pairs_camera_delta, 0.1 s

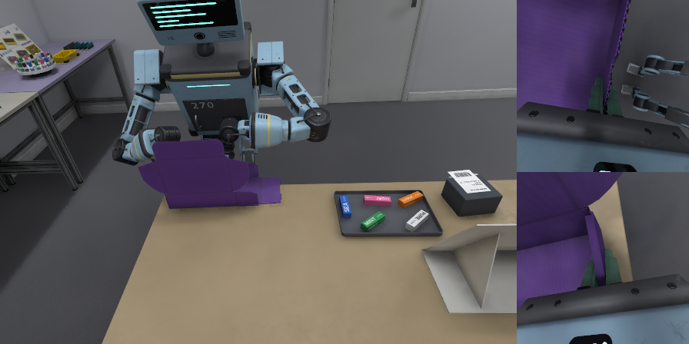R -315 77 1189, 4 99 12, -100 4 4, 9. L -166 11 1273, -31 77 56, 1 -59 81, 3. Base. Camera 782, -6 -80 -60

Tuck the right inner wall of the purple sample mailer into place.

R: position x=+0 y=+11 z=+8 rotation rx=+0.0 ry=-0.2 rz=+0.4 grip=-3 | L: position x=+0 y=+1 z=+1 rotation rx=+0.3 ry=+0.0 rz=+0.0 grip=-3 | base forward=+0 left=+0 turn_left=+0.0
